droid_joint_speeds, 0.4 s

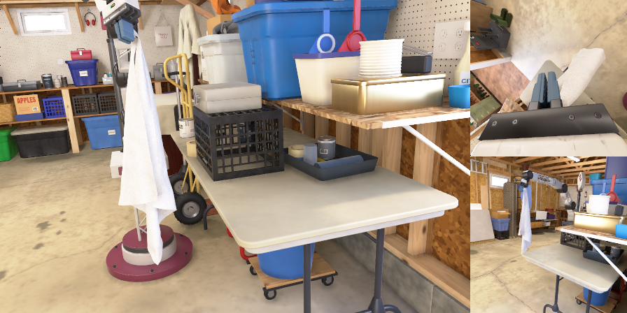R joints 91 36 3 50 3 62 -137, 10 -1165 1331, 4 -50 -87, -70 61 -39, 3. Camera -3 -2274 1270, 25 93 -27, 96 -28 -6

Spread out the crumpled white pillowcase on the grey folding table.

[0.00, 0.00, 0.00, 0.00, 0.00, 0.00, 0.00, 0.97]
